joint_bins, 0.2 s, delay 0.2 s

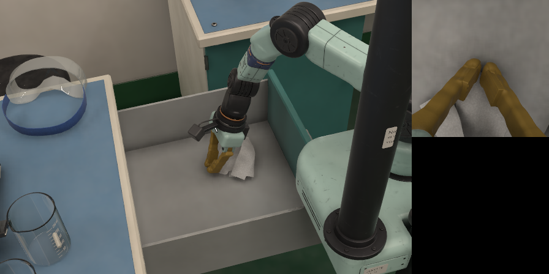R joints -36 67 87 49 23 -104, 319 272 18, -3 35 -94, 100 9 0, 2. Torso joints 580. Camera -449 408 889, 70 -11 -71, -23 -97 -7

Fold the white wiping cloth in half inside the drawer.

128 129 127 127 128 129 16 128
